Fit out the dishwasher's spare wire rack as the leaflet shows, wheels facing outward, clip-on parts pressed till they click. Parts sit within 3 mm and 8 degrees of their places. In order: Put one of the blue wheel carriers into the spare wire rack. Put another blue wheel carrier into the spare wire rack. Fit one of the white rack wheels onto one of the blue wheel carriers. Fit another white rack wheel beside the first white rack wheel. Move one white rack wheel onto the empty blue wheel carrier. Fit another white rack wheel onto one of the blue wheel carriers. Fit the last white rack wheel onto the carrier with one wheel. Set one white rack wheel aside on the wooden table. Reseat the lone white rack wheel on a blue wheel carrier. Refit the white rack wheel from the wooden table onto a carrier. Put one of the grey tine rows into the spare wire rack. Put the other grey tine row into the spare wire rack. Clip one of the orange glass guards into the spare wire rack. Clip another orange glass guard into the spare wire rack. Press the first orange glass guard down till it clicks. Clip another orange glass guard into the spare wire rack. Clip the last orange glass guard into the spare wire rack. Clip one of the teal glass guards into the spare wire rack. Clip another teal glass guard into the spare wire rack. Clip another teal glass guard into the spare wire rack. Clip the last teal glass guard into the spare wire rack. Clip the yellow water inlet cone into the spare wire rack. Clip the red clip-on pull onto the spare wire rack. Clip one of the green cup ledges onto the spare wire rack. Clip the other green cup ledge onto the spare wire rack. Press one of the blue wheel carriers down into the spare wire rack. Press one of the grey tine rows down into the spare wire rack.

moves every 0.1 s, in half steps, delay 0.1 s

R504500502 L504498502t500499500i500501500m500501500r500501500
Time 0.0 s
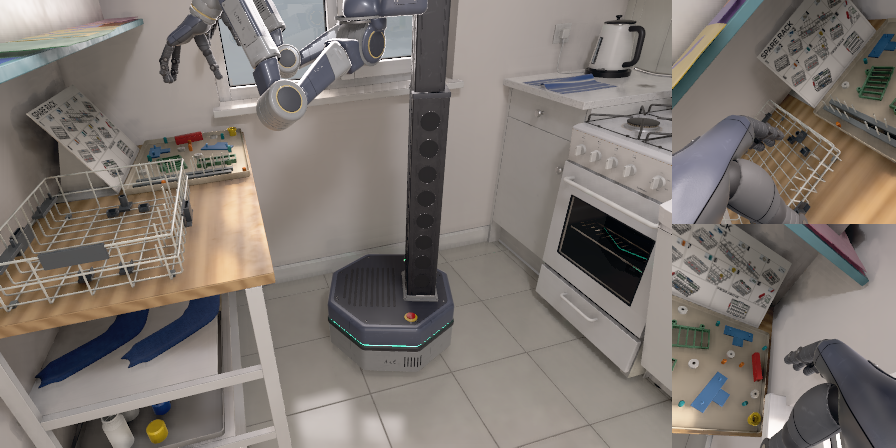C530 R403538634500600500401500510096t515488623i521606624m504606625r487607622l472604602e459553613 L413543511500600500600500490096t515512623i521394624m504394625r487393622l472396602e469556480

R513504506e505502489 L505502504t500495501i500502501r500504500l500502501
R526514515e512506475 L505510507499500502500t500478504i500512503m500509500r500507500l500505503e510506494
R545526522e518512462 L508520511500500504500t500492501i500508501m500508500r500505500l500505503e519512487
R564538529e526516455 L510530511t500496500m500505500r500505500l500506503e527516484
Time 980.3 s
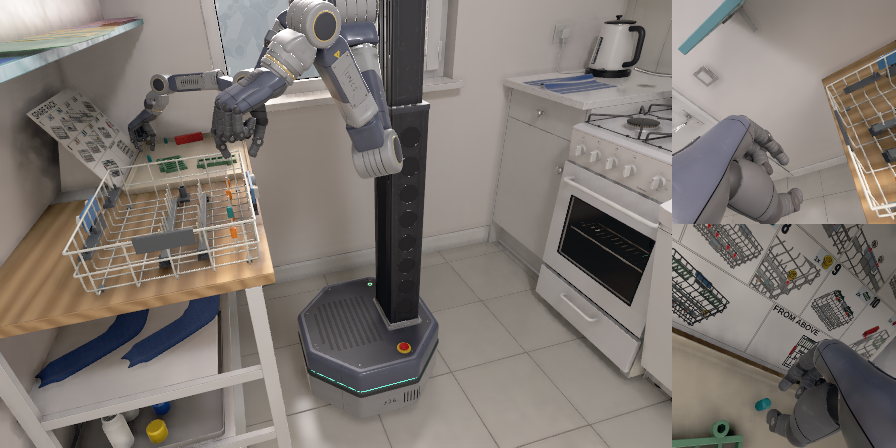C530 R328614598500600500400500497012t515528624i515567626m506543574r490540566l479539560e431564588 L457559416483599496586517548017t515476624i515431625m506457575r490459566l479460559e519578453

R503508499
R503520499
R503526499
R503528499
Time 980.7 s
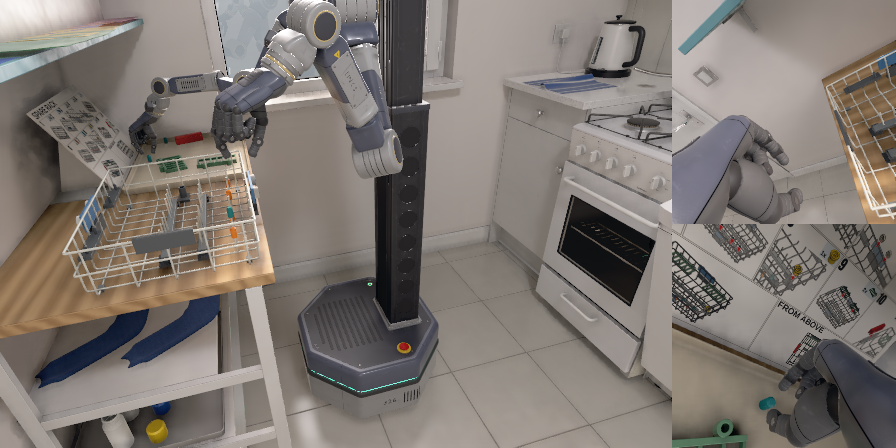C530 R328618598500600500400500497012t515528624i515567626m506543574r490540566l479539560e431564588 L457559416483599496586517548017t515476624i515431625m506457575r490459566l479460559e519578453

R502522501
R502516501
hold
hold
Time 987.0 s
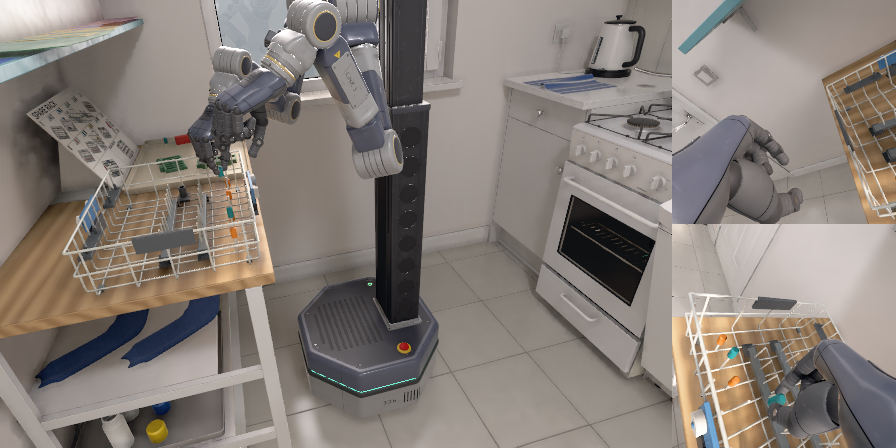C530 R430588470500600501447501415001t516535625i516558626m506544567r490542560l479541554e458576558 L457559415483599496586517548017t515476624i515431625m506457575r490459566l479460559e519578453

R503540504
R500528504
R501514503
hold
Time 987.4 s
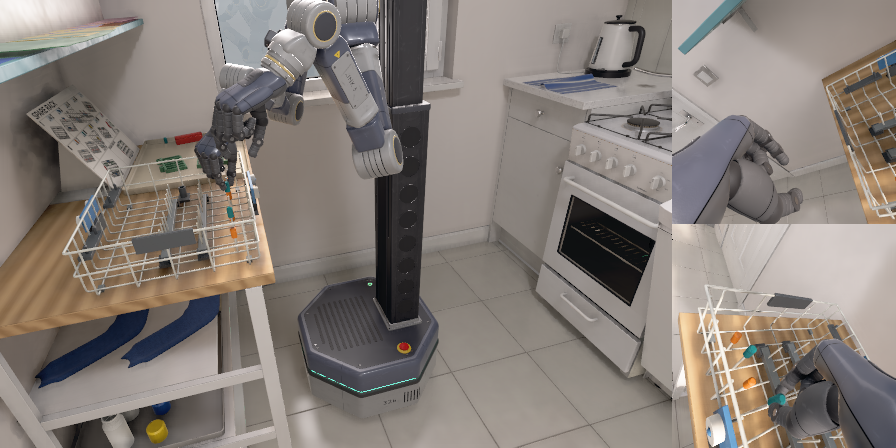C530 R432597468500600500448500414001t516535625i516558626m506544567r490542560l479541554e460578560 L457559416483599496586517548017t515476624i515431625m506457575r490459566l479460559e519578453

hold
hold
hold
hold
R500500504
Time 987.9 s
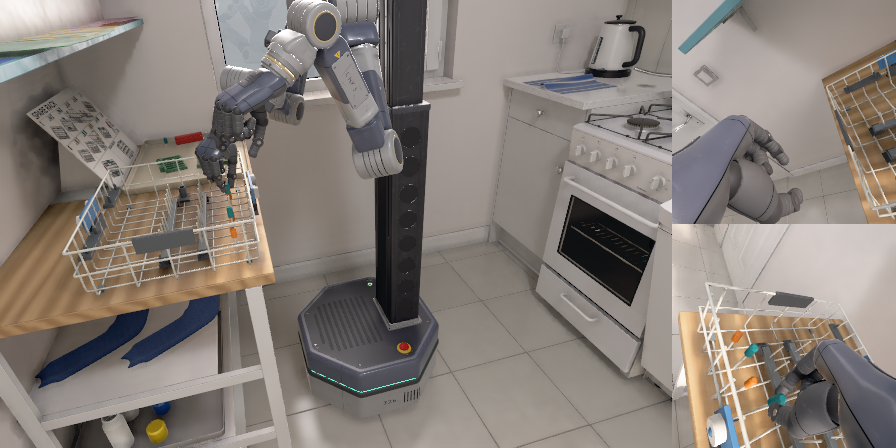C530 R432597468500600500448500414001t516535625i516558626m506544567r490542560l479541554e461578561 L457559415483599496586517548017t515476624i515431625m506457575r490459566l479460559e519578453

hold
hold
R501498503
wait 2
R498500504
R497504507
R497508507
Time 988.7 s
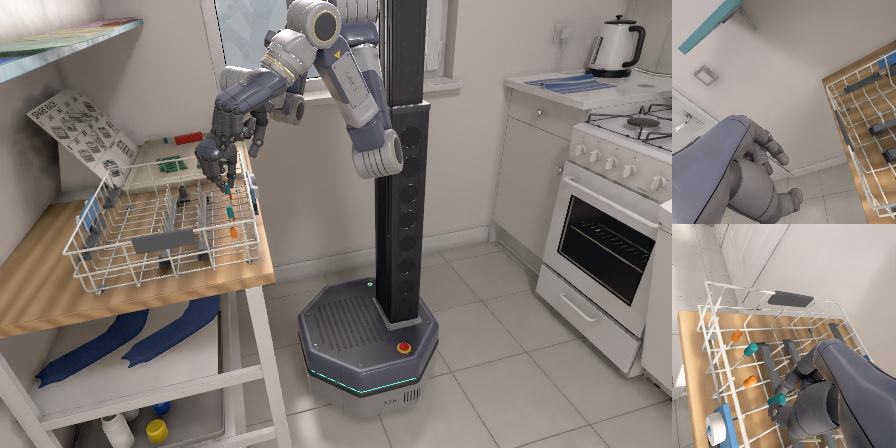C530 R431597469500600500448500414001t516535625i516558626m506544567r490542560l479541554e461578561 L457559415483599496586517548017t515476624i515431625m506457575r490459566l479460559e519578453

R500508504
R501508503
R501508503
R503508504
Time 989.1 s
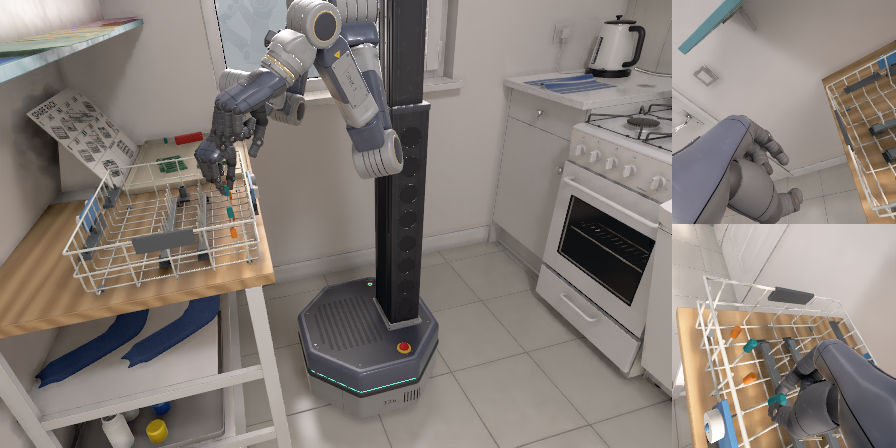C530 R431599469500600500448500414001t515535625i516558626m506544567r490542560l479541554e461578562 L457559415483599496586517548017t515476624i515431625m506457575r490459566l479460559e519578453

R502506501t500503499i500494498m500500501
hold
R501500503
hold
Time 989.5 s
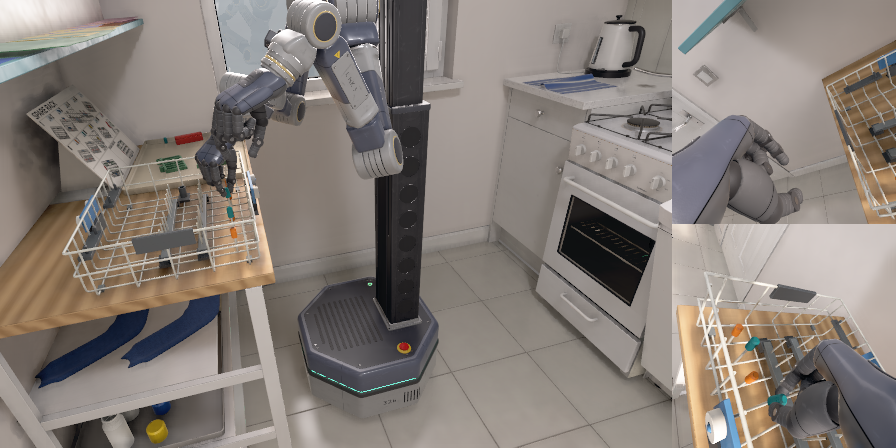C530 R431601469500600500448500414000t515535625i516557626m506544568r490542560l479541554e461579562 L457559415483599496586517548017t515476624i515431625m506457575r490459566l479460559e519578453

hold
R504498502
R506498501
hold
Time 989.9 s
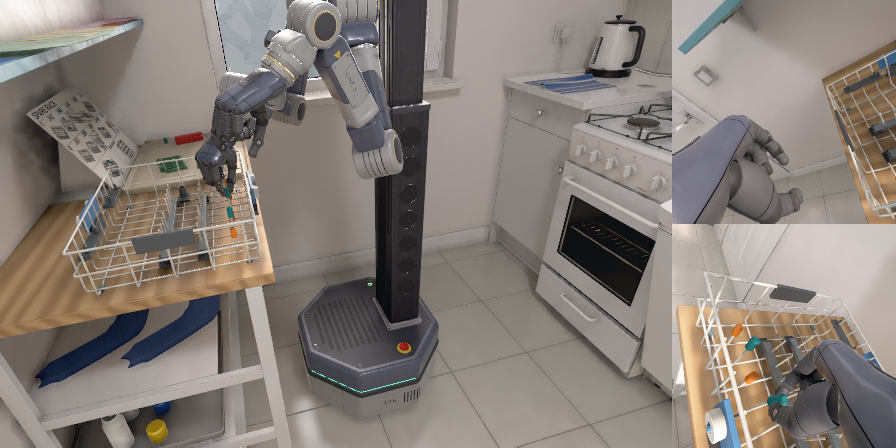C530 R431601469500600500448500414000t515535625i516556626m506544568r490542560l479541554e461579562 L457559415483599496586517548017t515476624i515431625m506457575r490459566l479460559e519578453

R504500502
R503502504
R503504504
R501504503
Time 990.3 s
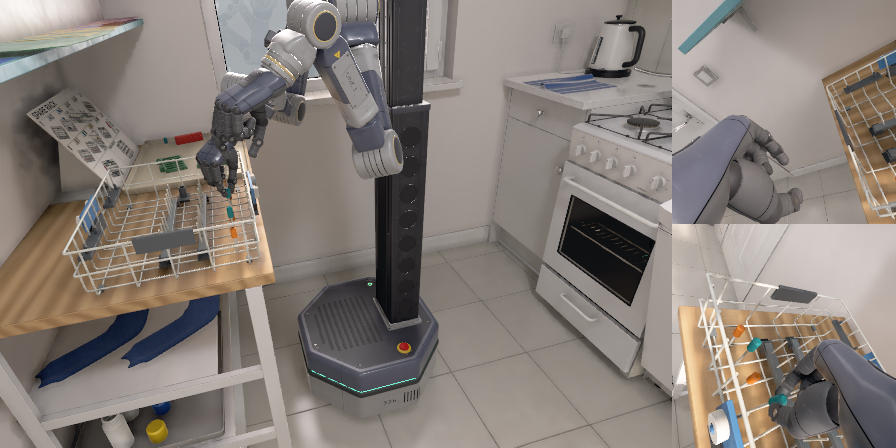C530 R431601469500600500448500414000t515535625i516556626m506544568r490542560l479541554e462579562 L457559415483599496586517548017t515476624i515431625m506457575r490459566l479460559e519578453

R501504503
hold
hold
R503500504
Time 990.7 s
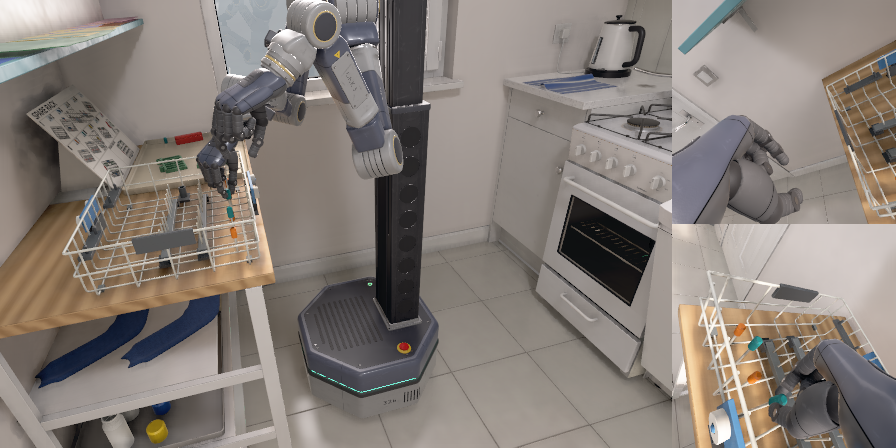C530 R431602469500600500448500414000t515535625i516556626m506544568r490542560l479541554e462579562 L457559415483599496586517548017t515476624i515431625m506457575r490459566l479460559e519578453

hold
R501500503t501506499i501494498
R501504503t501510497i502489496m500500499r500500499
R499508502t501513496i502486495m500500497r500501498l500500498
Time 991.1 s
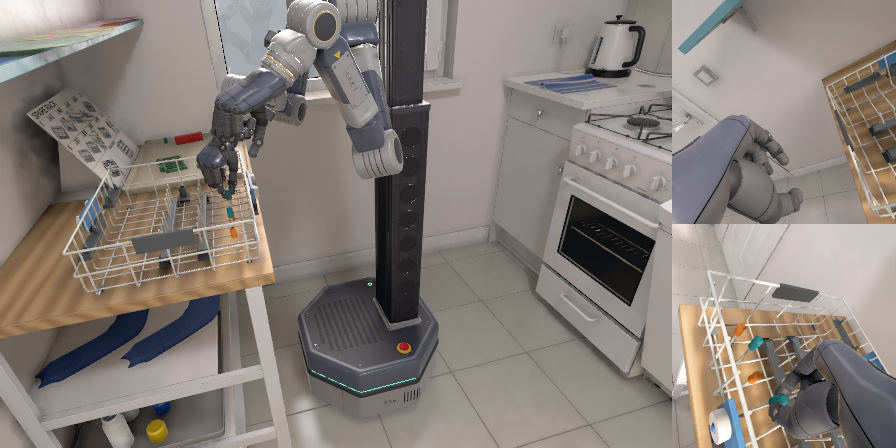C530 R431602469500600500448500414000t515535625i516557626m506544568r490542560l479541554e462579563 L457559415483599496586517548017t515476624i515431625m506457575r490459566l479460559e519578453

R501508503t501513495r500501497
R501506503t501514496i502486495m500500497l500500498
R501504503m500501498r500501498l500501498
R500506504m500501498r500501498
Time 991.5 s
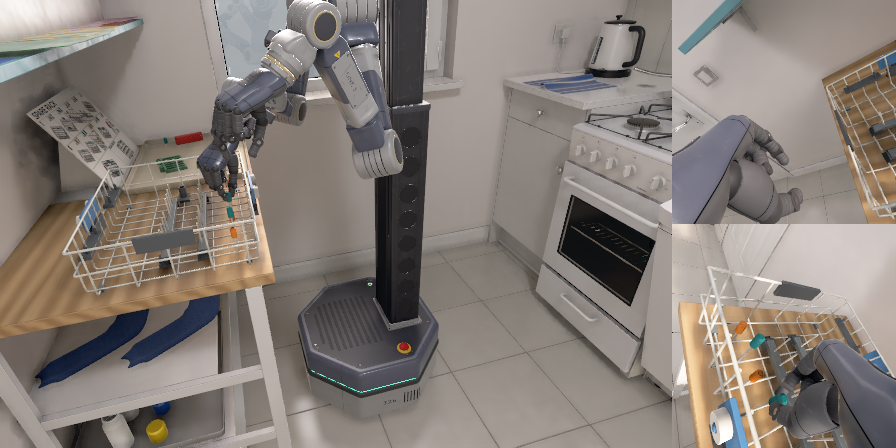C530 R431604469500600500448500414000t515536624i516556626m506544565r490542558l479541552e462579563 L457559415483599496586517548017t515476624i515431625m506457575r490459566l479460559e519578453

R502510505
R502514505
R502518505
R501520507
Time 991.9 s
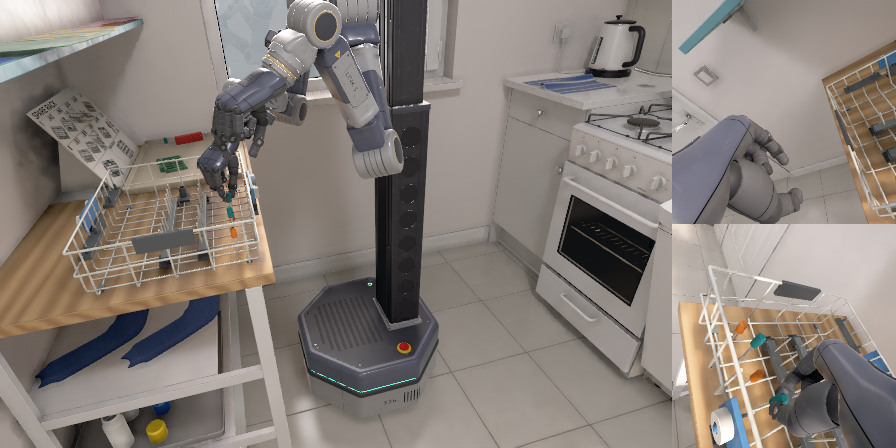C530 R431604469499600499448499414000t515536625i516556626m506545564r490543556l478542551e462579563 L457559415483598496586517548017t515476624i515431625m506457575r490459566l479460559e519578453

R502518505
hold
hold
hold
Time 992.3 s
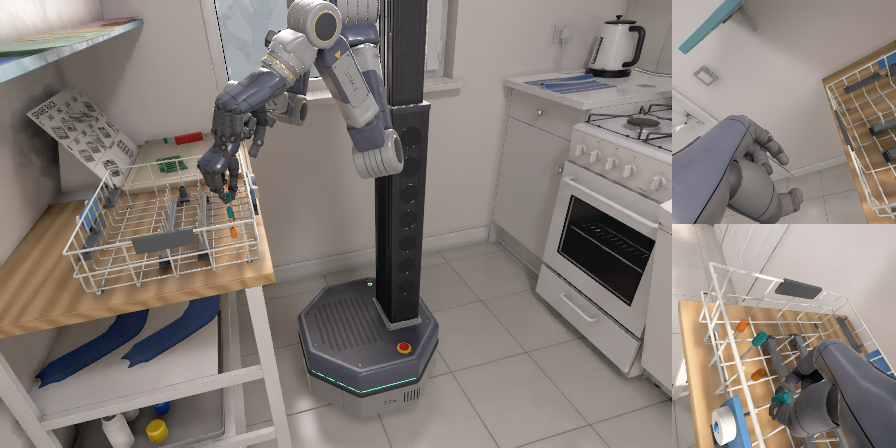C530 R431605469499600499448499414000t515536625i516556626m506545564r490543556l478542551e463579564 L457559415483598496586517548017t515476624i515431625m506457575r490459566l479460559e519578453

R502508505t502511496i502488495m500500499
R502502505t502510497i502490496
R502500505t502508497i502491497
R502498505t501507498i501491497m500500501
R502496505t501506498i501492497r500499501l500500501
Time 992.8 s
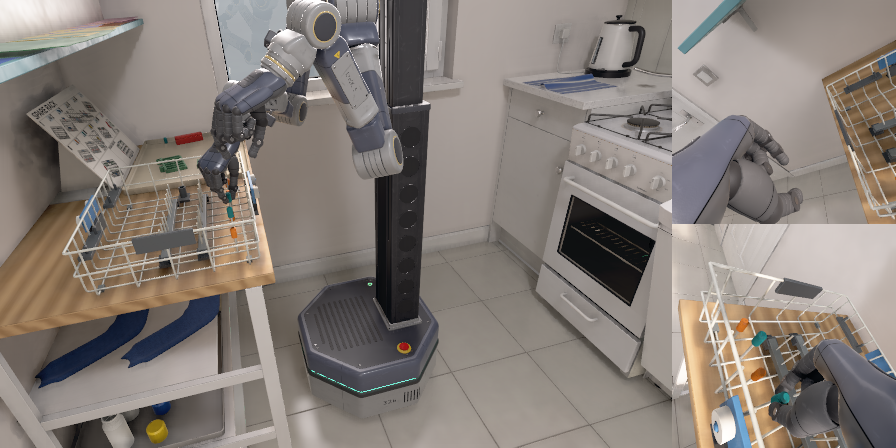C530 R431605469500600500448499414000t516536624i516557626m506545563r490543556l478542551e462579564 L457559415483599496586517548017t515476624i515431625m506457575r490459566l479460559e519578453

Ri501492498m500499502
R501498503t500505499m500499502r500499502l501499502
Rt500504499i501492498m500499502
Rm500500502r500500502l501499502
R500496504
R502494505
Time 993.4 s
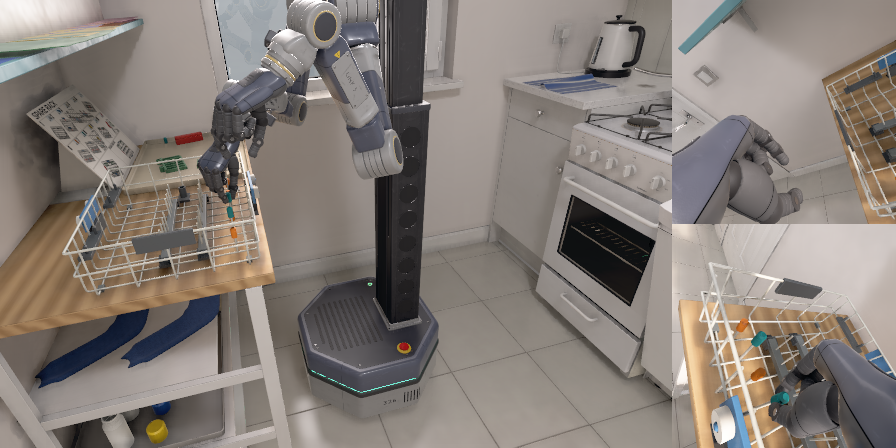C530 R431605469500600500448500414000t516535625i516558626m506544566r490542559l479540553e462579563 L457559415483599496586517548017t515476624i515431625m506457575r490459566l479460559e519578453

R502494505i501493498m500500501
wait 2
R501494503
R501492503
hold
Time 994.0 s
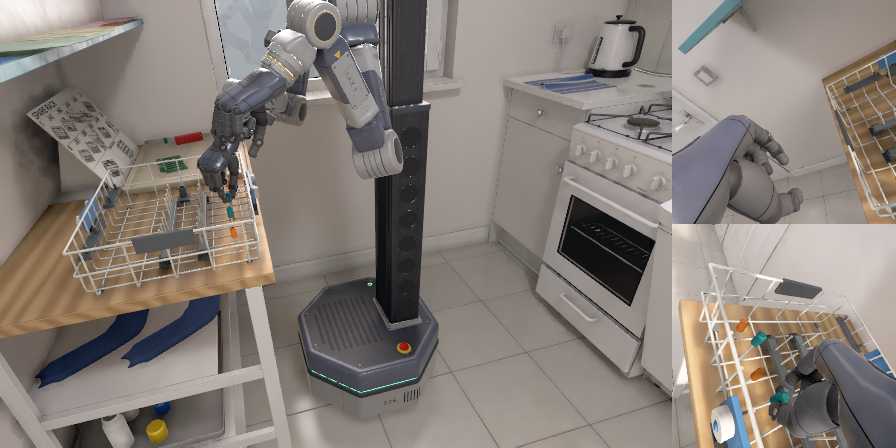C530 R431604469500600500448500414000t516536625i516559626m506544567r490542559l479540554e462579563 L457559415483599496586517548017t515476624i515431625m506457575r490459566l479460559e519578453

Rm500500501r500499501l500500501
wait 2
R500492504
hold
R499492502
hold
R501492503
hold
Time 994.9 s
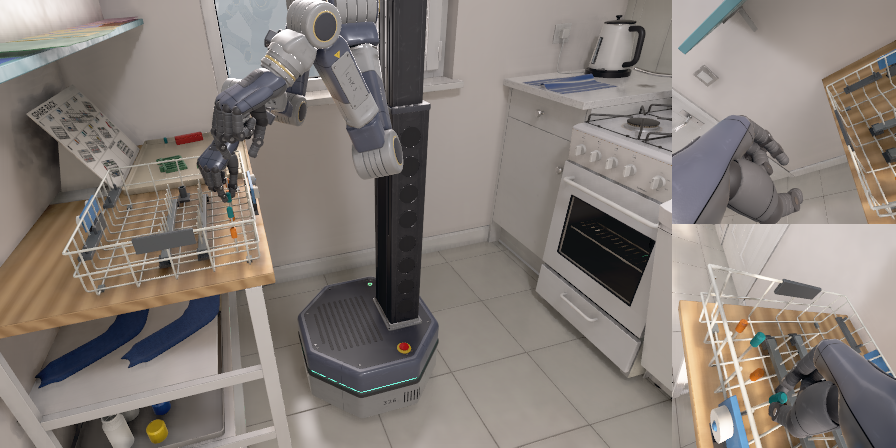C530 R431604469500600500448500414001t516536625i516559626m506544568r490541560l479540555e462579563 L457559415483599496586517548017t515476624i515431625m506457575r490459566l479460559e519578453

Rt500503499i501494498
R501498503t500501500i500498500
R501500503t500499500i500501500
R501494503t500498500i500502500
R501482503t500497500i500504500
R501466503t500496500i499504500
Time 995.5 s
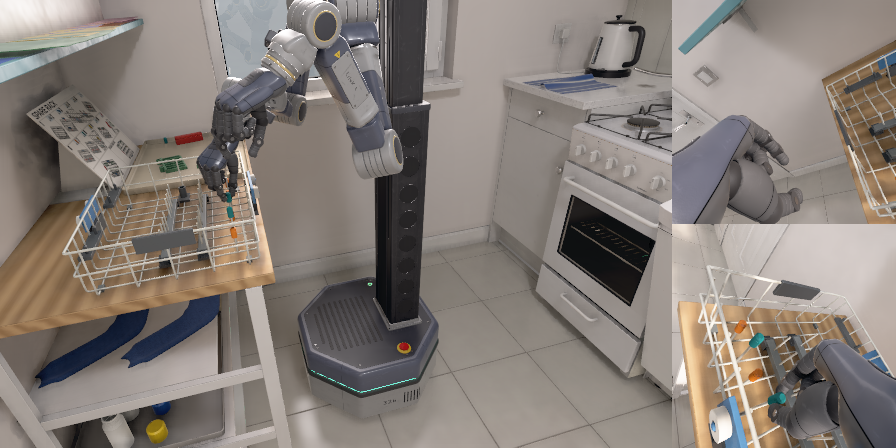C530 R431603469500600500448500414003t515534625i516560627m506544568r490541560l479540555e462579563 L457559415483598496586517548017t515476624i515431625m506457575r490459566l479460559e519578453

R499454506500502500500t500494500i499507499m500500502r500500502l500500502
R491444518500506500500i499505499m500499504r500499503
R483442532500512500500i500503499r500499504
R471458542501516498500m500500503l500500502
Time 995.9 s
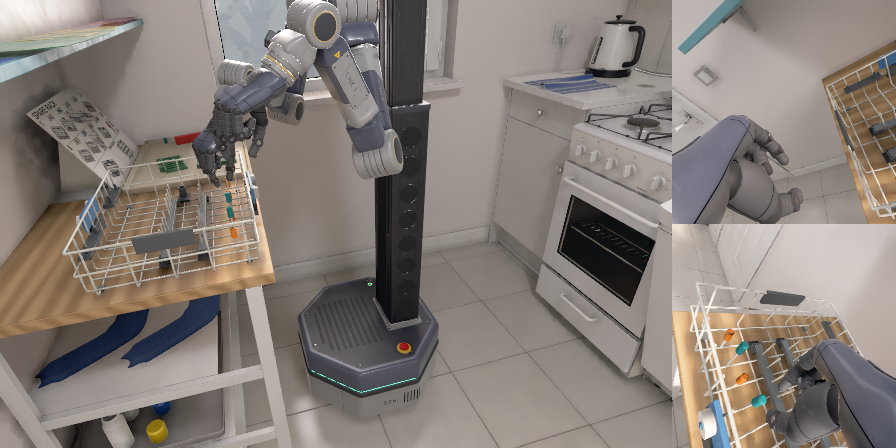C530 R429593471499600500445499416012t515528625i515567626m506543571r490540563l478540557e460578561 L457559415483599496586517548017t515476624i515431625m506457575r490459566l479460559e519578453

R465478545501516498500m500500502r500500502
R476492531502510501500
Rm500500501r500500501l501499502
R501498503500500500500i500499500
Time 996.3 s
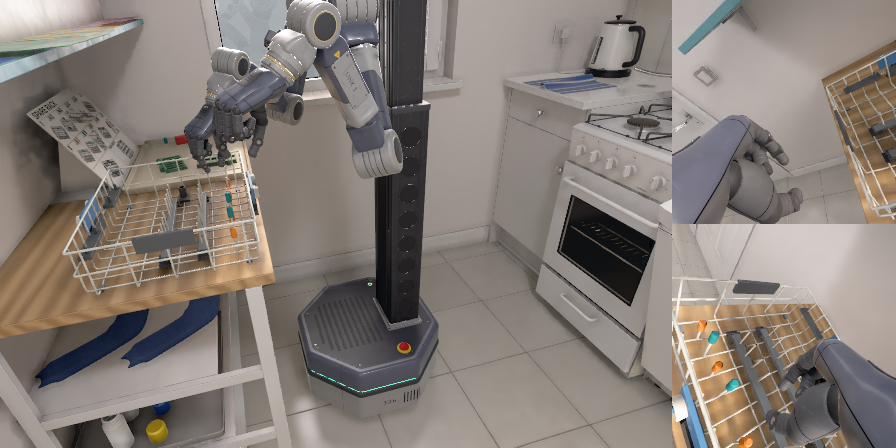C530 R424588478500600500438500422012t515527625i515567625m506543574r490540565l478540558e459578562 L457559416483599496586517548017t515476624i515431625m506457575r490459566l479460559e519578453

R502498501l500499501
hold
B500499500
B501491500
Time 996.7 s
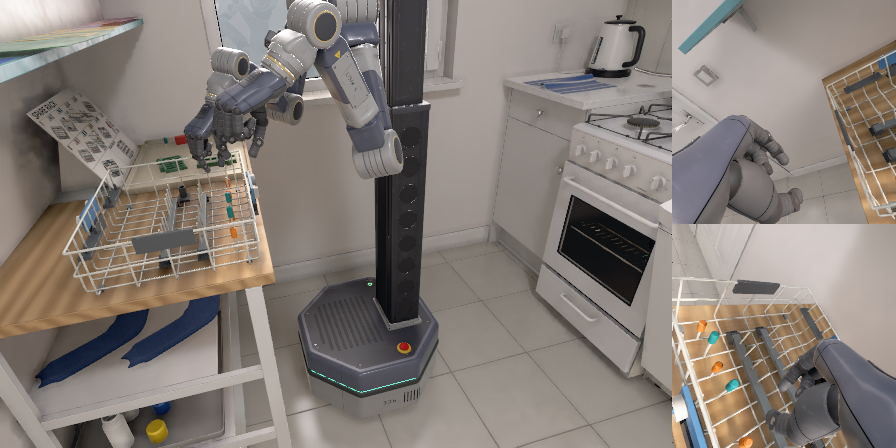C530 R424588478500600500438500421012t515527625i515566625m507543574r490540566l478539560e459578562 L457559415483599496586517548017t515476624i515431625m506457575r490459566l479460559e519578453

B502476500
B503461500
B504453501
B505453501
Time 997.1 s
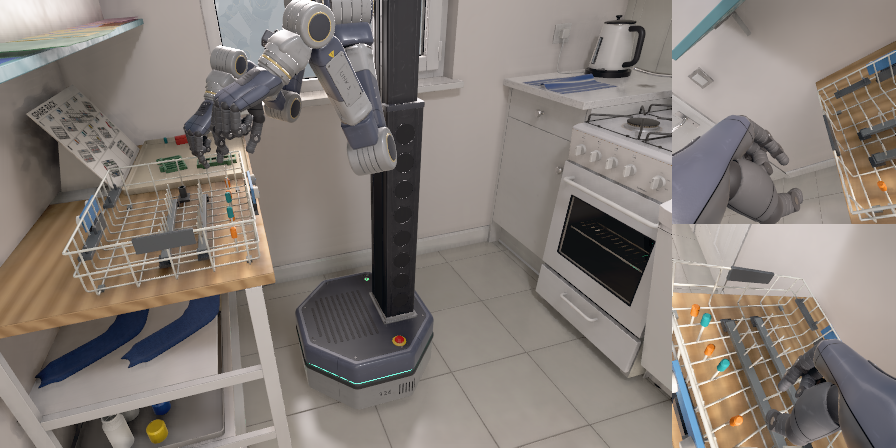C530 R420588489500600501438500421012t515527625i515566625m507543574r490540566l478539560e457578571 L453559426483598496586517548017t515476624i515431625m506457575r490459566l479460559e516578462

B504461500
B502475500
hold
hold
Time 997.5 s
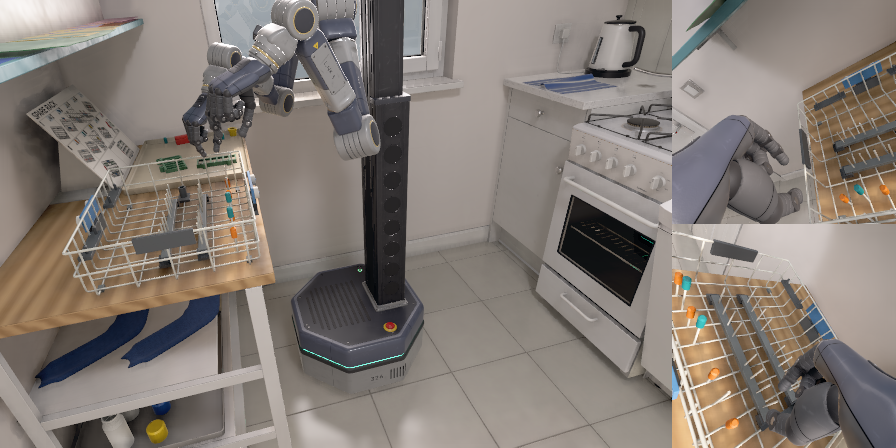C530 R414588505500600499438500421012t515527625i515566625m507543574r490540566l478539560e451578587 L447558442484599495586517548017t515476624i515431625m506457575r490459566l479460559e510578478

hold
hold
hold
hold
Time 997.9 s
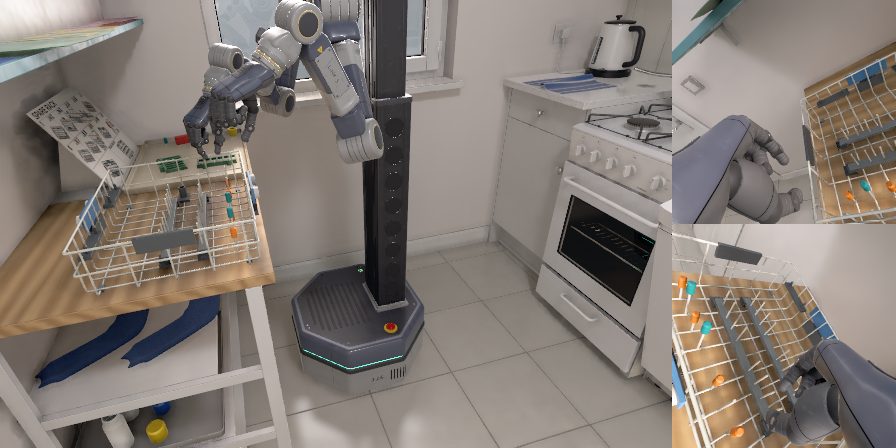C530 R416588502500600500438500421012t515527625i515566625m507543574r490540566l478539560e451578587 L449559439483598496586517549017t515476624i515431625m506457575r490459566l479460559e511578478

hold
hold
hold
hold
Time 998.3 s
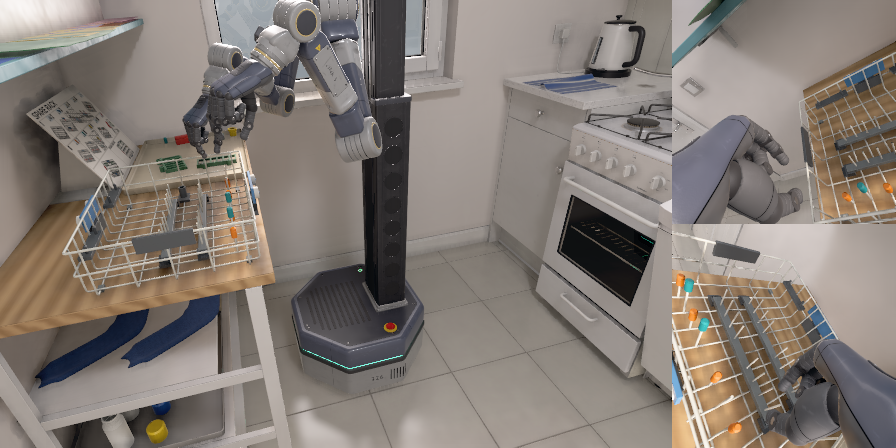C530 R415588503500600500438500421012t515527625i515566625m507543574r490540566l478539560e451578587 L448559440483599496586517548017t515476624i515431625m506457575r490459566l479460559e510578478

R489498523500502500500
R473498547501504503500
R457496566503508504500
R447494577503510504500
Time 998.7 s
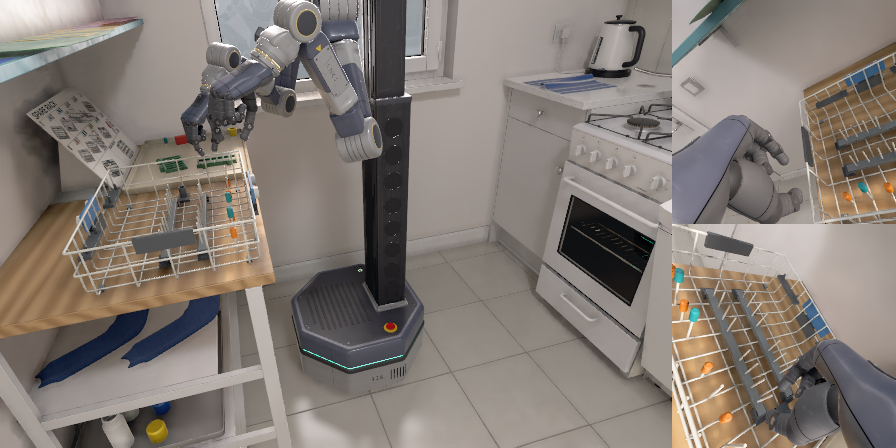C530 R411588509499600501437500423012t515527625i515566625m507543574r490540566l478539560e451579589 L448559440483599496586517548017t515476624i515431625m506457575r490459566l479460559e510578478

R445496587503510504500
R443500590505510504500
R443500590505510504500
R444498588505512504500
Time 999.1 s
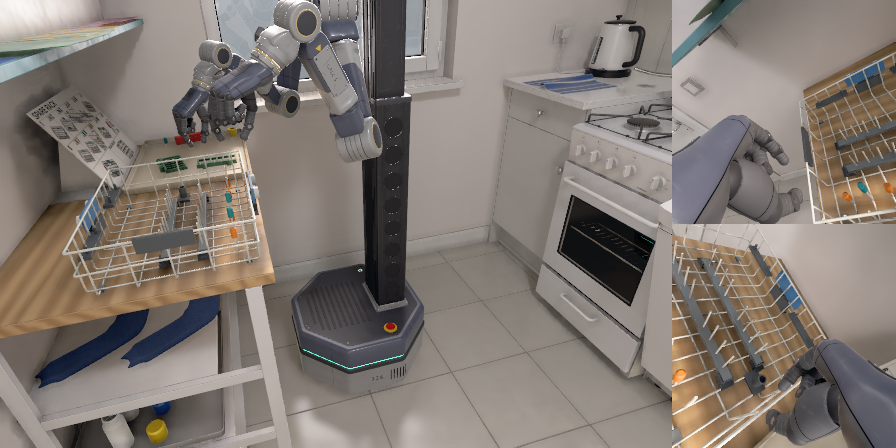C530 R398588528496600503431500428012t515527625i515566625m507543574r490540566l478539560e453581596 L448559440483599496586517548017t515476624i515431625m506457575r490459566l479460559e511578478

R441498589505512504500
R440498589505510504500
R443500590506510505500
R445504591508510506500
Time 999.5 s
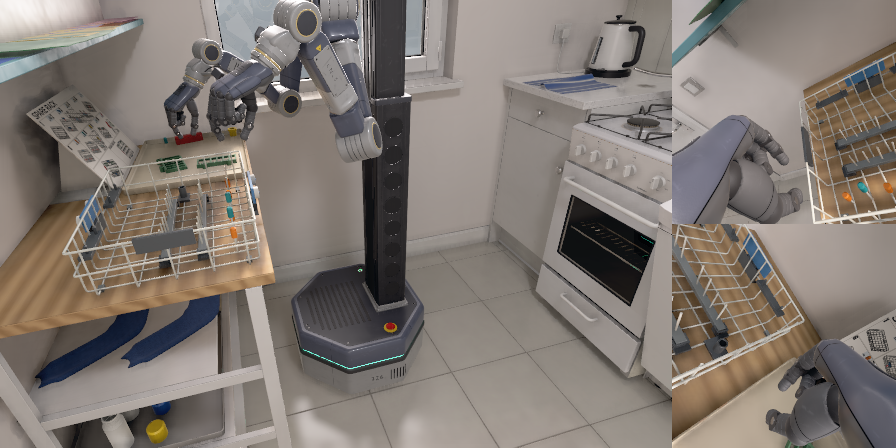C530 R385587547494600507425500434012t515527625i515566625m507543574r490540566l478539560e454582601 L448559440483599496586517548017t515476624i515431625m506457575r490459566l479460559e511578478

R445508591508510506500
R445508591508508506500
R446506589510508507500
R446506589510510507500
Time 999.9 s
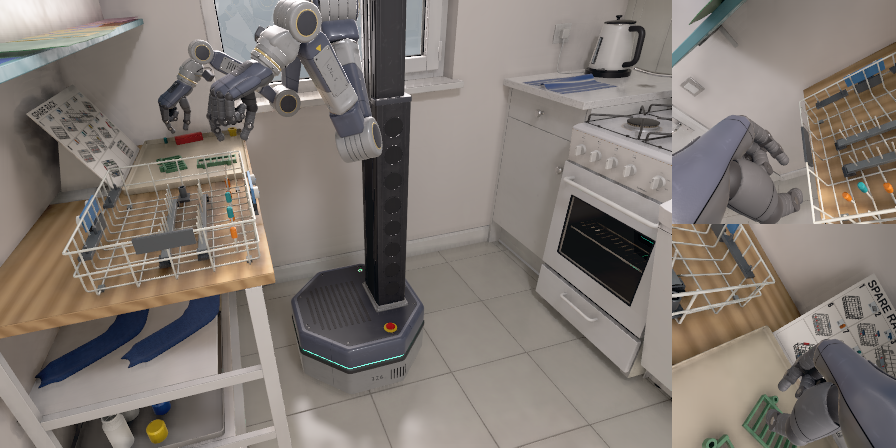C530 R373589567490599514421500439012t515527625i515566625m507543574r490540566l478539560e454582603 L448559440483599496586517548017t515476624i515431625m506457575r490459566l479460559e511578478

R447506588508510506500
R447506588508510506500
R447508588508510506500
R449510588508510506500
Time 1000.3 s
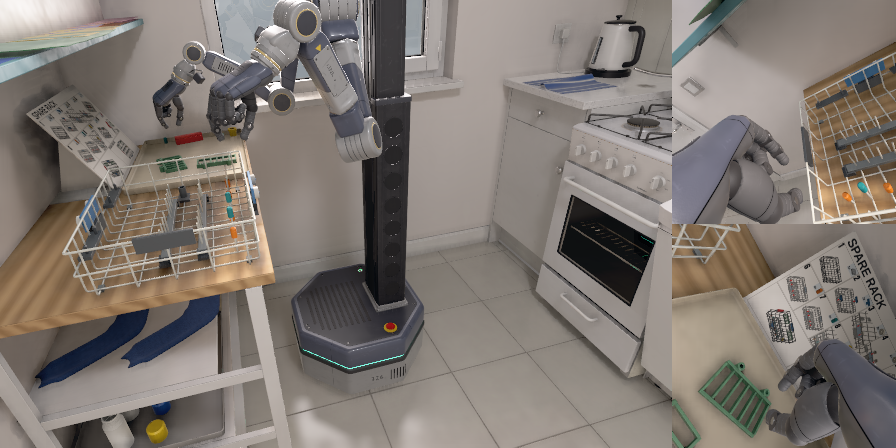C530 R360591586487597521416501445012t515527625i515566625m507543574r490540566l478539560e451582605 L448559440483599496586517548017t515476624i515431625m506457575r490459566l479460559e511578478

R448508590508510506500
R449508591510508507500
R448512590510508507500
R447518588508508506500
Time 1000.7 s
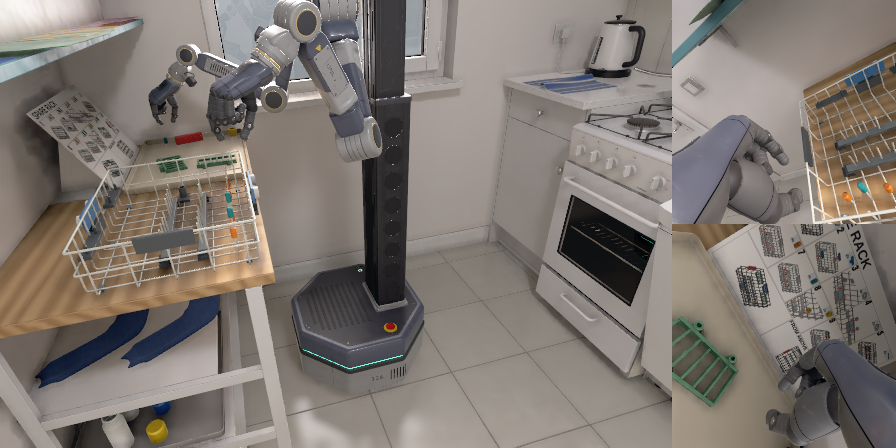C530 R349593606485595528413501451012t515527625i515566625m507543574r490540566l478539560e446580608 L448559440483599496586517548017t515476624i515431625m506457575r490459566l479460559e511578478

R448528584508506506500
R452538581508504506500
R450540580506504505500
R448538581506504505500
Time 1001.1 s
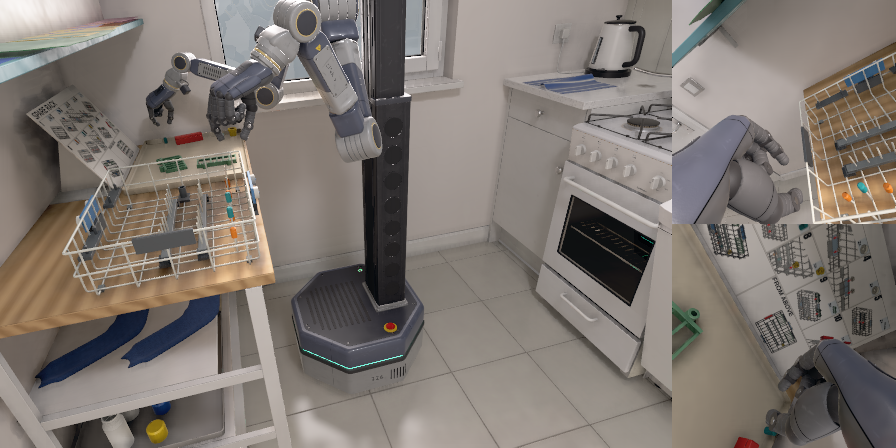C530 R337600624483592534411500455012t515527625i515566625m507543574r490540566l478539560e440577611 L448559440483599496586517548017t515476624i515431625m506457575r490459566l479460559e511578478

R451544579507502503500
R460552574
R472548558503500504500
R485538540
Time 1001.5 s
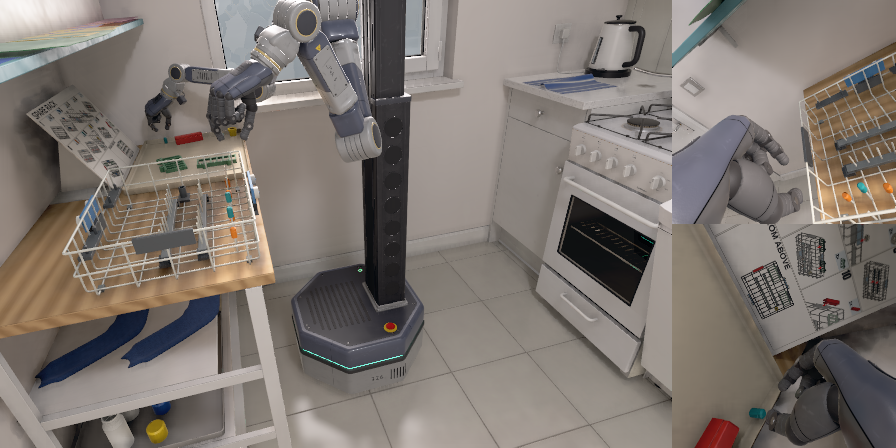C530 R327610641483591538410501456012t515527625i515566625m507543574r490540566l478539560e433573617 L448559440483599496586517548017t515476624i515431625m506457575r490459566l479460559e511578478

R496522518
hold
hold
hold
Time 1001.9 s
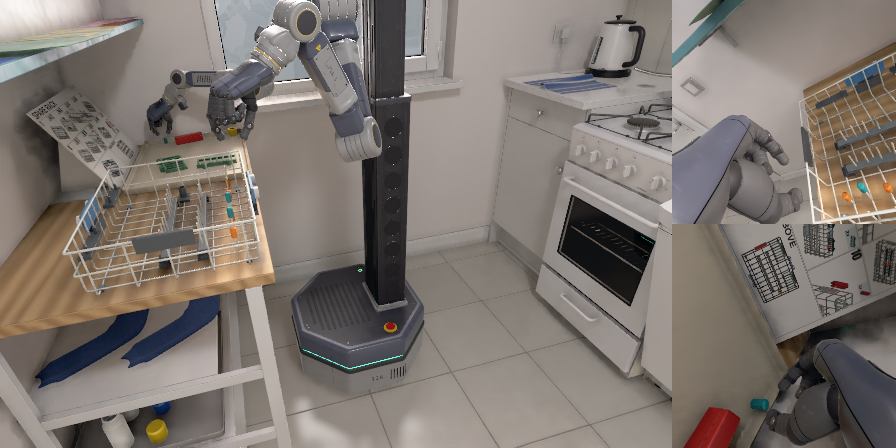C530 R325614645482590538410500456012t515527625i515566625m507543574r490540566l478539560e431571619 L448559440483599496586517548017t515476624i515431625m506457575r490459566l479460559e511578478

hold
hold
R501500498
hold
R501498498
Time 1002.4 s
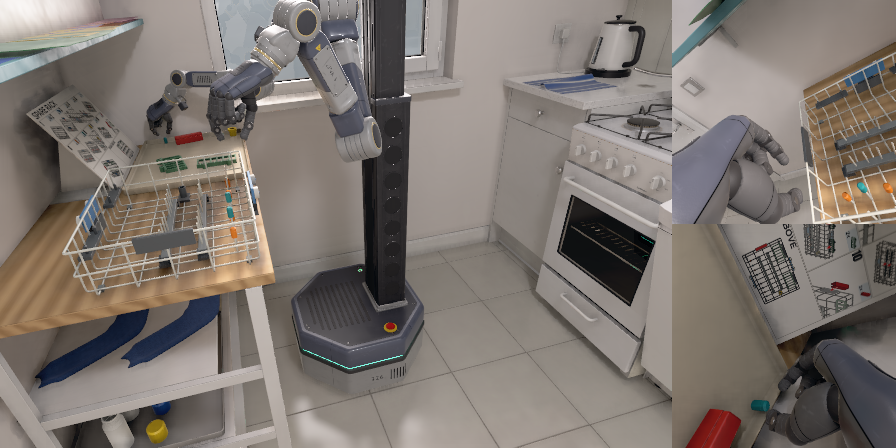C530 R325615644481590538410500456012t515527625i515566625m507543574r490540566l478539560e431571618 L448559440483599496586517548017t515476624i515431625m506457575r490459566l479460559e511578478

hold
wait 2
R500508513
R500520522
R500526518
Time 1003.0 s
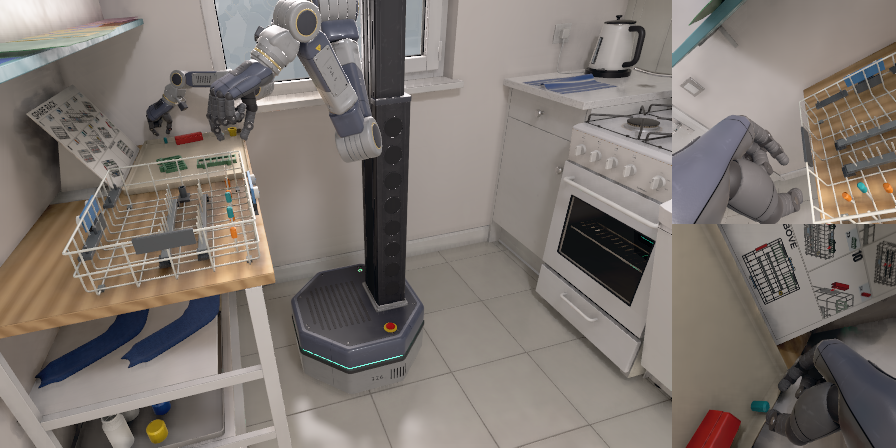C530 R325615645481590538410500456012t515527625i515566625m507543574r490540566l478539560e431571619 L448559440483599496586517548017t515476624i515431625m506457575r490459566l479460559e511578478

R500526509
R501520503
R503514499
R502516501
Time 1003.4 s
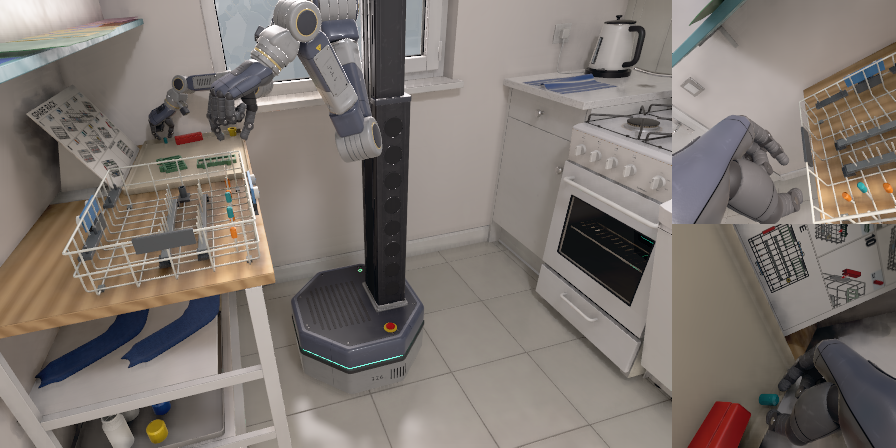C530 R325620647481590538410500456012t515527625i515566625m507543574r490540566l478539560e430570620 L448559440483598496586517548017t515476624i515431625m506457575r490459566l479460559e511578478

R501514503498500499500
Rt502500500
hold
R503512504498500499500t503501500
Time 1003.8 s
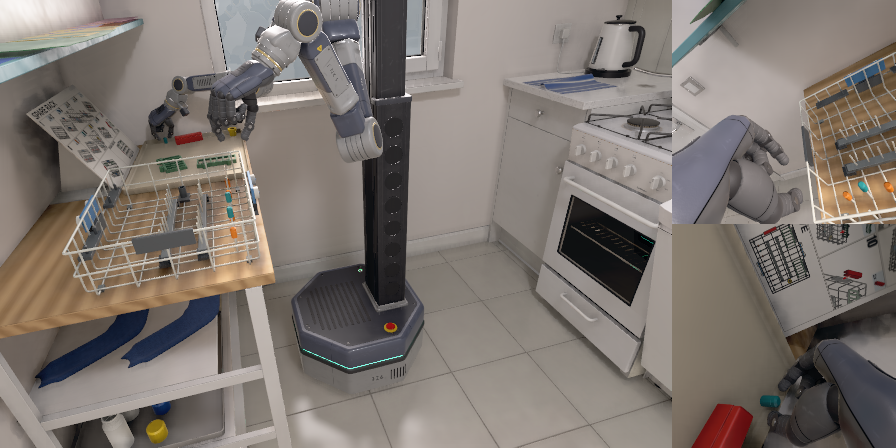C530 R325620647481590539410500457013t513527624i515566625m507543574r490540566l478539560e430570620 L449559440483598496586517548017t515476624i515431625m506457575r490459566l479460559e510578478

R502504501498506499500
R501496498498516499500t504501500
R501492498499524502500
R501494498499528502500t501500500
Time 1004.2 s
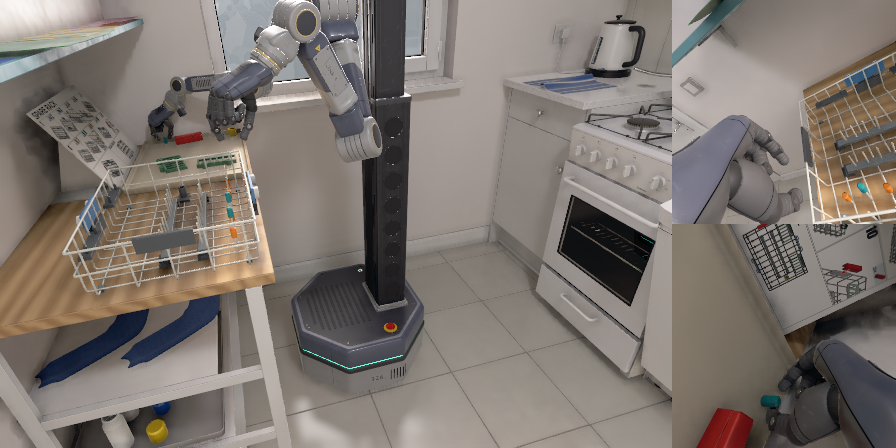C530 R324620647485591540407501464012t516527624i515566625m507543574r490540566l478539560e430570619 L448559440483599496586517548017t515476624i515431625m506457575r490459566l479460559e510578478

R502500501500520500500t499500500
R502508501500510500500t498500500
R501510503
R501510503
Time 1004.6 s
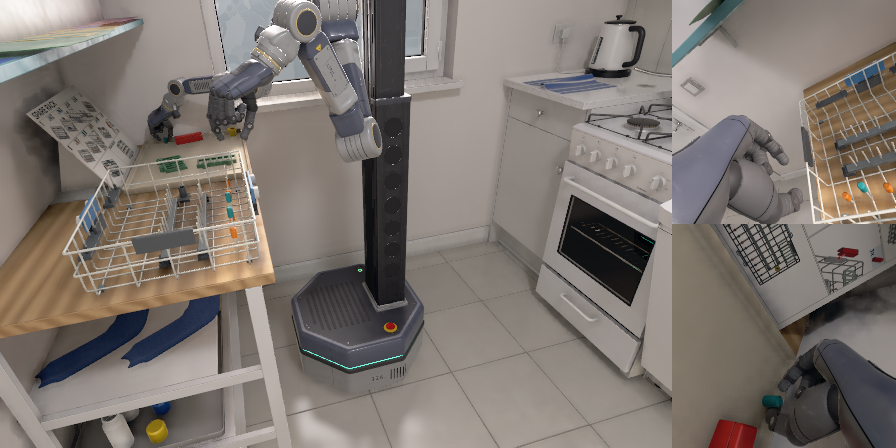C530 R325621647490591541403500476012t516528624i515566625m507543574r490540566l478539560e429570617 L448559440483599496586517548017t515476624i515431625m506457575r490459566l479460559e511578478

hold
hold
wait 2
R504498502
Rt500505499i500496499m500500499r500500499l500500499
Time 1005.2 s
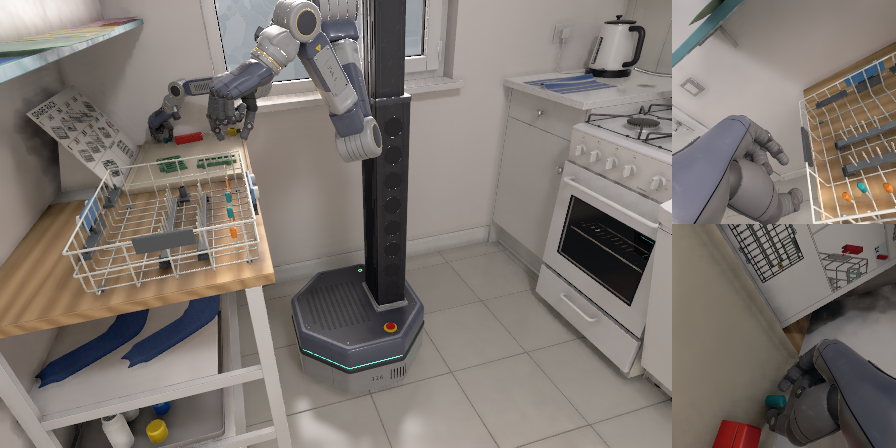C530 R325622647490591541403500476012t515528624i515566625m507543574r490540566l478539560e429570617 L448559440483599496586517548017t515476624i515431625m506457575r490459566l479460559e511578478

R503498504t500503500i500497500m500500501r500500501l501500500
Rt500504500i500496500r500500501
Rt500503501i500497501m500500501
Rt500503500i500496500
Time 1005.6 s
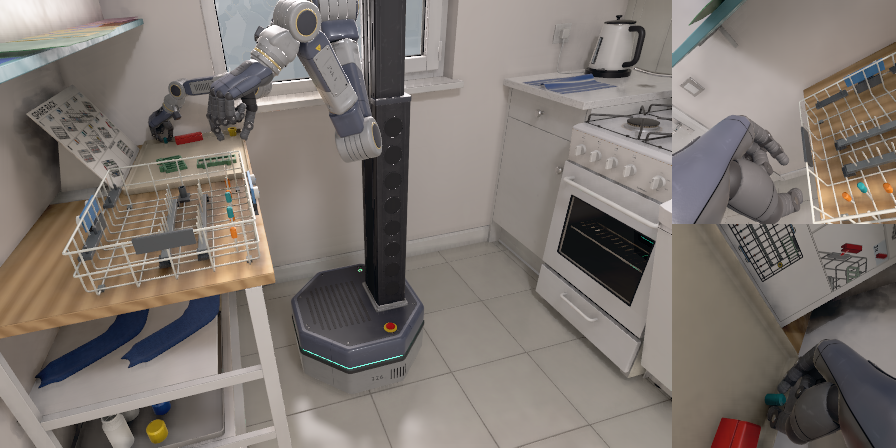C530 R325622648490591541403500476007t515531624i515563625m507543575r490540566l479539559e430570617 L448559440483599496586517548017t515476624i515431625m506457575r490459566l479460559e511578478

Rt500504500i501495500
Rt500505500i501494500
Rt500501500i500499500
Rt500504498i500495498m500500498r500500498l500500499
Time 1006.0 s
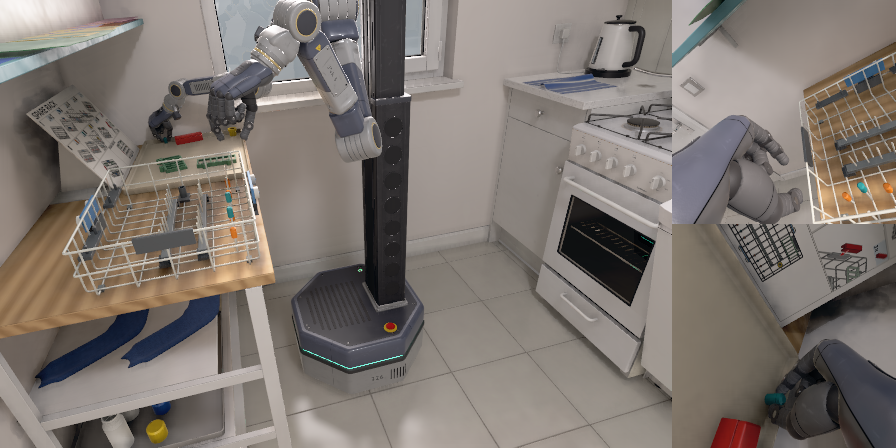C530 R325622648490591541403500476002t515534625i516559626m507543575r490540567l479539560e429570617 L448559440483599496586517548017t515476624i515431625m506457575r490459566l479460559e511578478

Rt501506498i501494498m500500497r500500497l500500498
Rt501507498i501493498m500500497r500500497l500500497
Rm500500497r500500497
Ri501495499m500500497r500500497l500500498
